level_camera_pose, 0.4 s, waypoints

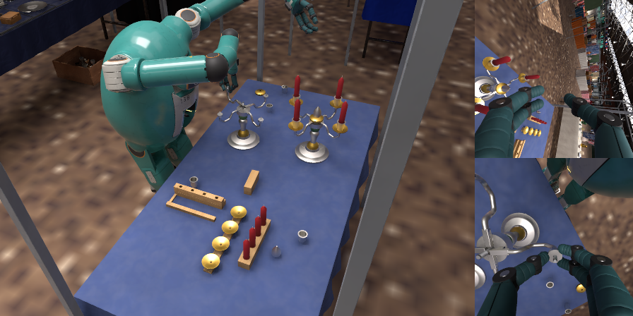R -53 910 1493, -6 100 6, -61 -8 79, 11, tips 0 -15 144, 12 14 146, -12 12 146. L 269 607 1427, 48 42 -77, 1 -88 -47, 30, tips 0 24 145, 12 -23 147, -12 -23 146. Base. Camera 1883, -1 66 75, 100 2 0
R487728623494600506439492579011t500500500i500500500m500500500 L567652607548542423501412453030t500500500i500500500m500500500 B500500500

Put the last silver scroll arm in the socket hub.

R487728623494600506439492579000t500523488i500482492m500483492 L567652607549542424501412452030i500500499
